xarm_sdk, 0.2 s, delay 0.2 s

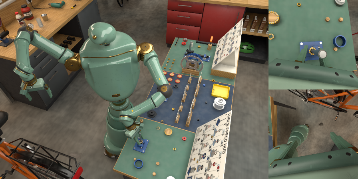R 306 -420 1271, 0 0 -100, 0 -100 0, 110. L 484 125 916, 35 36 -87, 71 -70 0, 36. Base. Camera 1167 89 2143, -68 3 -73, 13 99 -8
right.set_servo_cartesian([305.7, -419.7, 1270.7, -180.0, 0.0, 0.2])
right.set_gripper_position(850)
left.set_servo_cartesian([484.5, 125.2, 915.8, -180.0, -30.1, 45.6])
left.set_gripper_position(277)
base.move(0.0, 0.0, 0.0)

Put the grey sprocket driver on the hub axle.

right.set_servo_cartesian([305.8, -419.7, 1270.7, -180.0, 0.0, 0.2])
left.set_servo_cartesian([485.2, 125.9, 944.3, -180.0, -30.1, 45.7])
